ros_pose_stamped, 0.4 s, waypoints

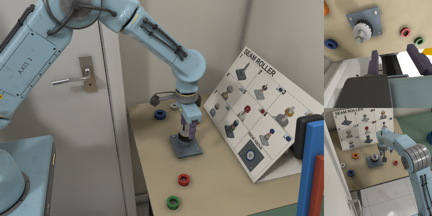R 604 84 152, 0 0 -100, 3 -100 0, 59. Base. Camera 384 -504 668, 20 78 -60, 97 -24 0
pose: {position: {x: 0.6042, y: 0.0839, z: 0.1517}, orientation: {x: 1.000, y: 0.016, z: 0.001, w: 0.001}}
gripper: {position: 0.0592}
base: {forward: 0.0000, left: 0.0000, turn_left: 0.000}

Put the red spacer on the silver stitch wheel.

pose: {position: {x: 0.5873, y: 0.0343, z: 0.1288}, orientation: {x: 1.000, y: 0.029, z: 0.001, w: 0.002}}
gripper: {position: 0.0537}
base: {forward: 0.0000, left: -0.0001, turn_left: 0.000}
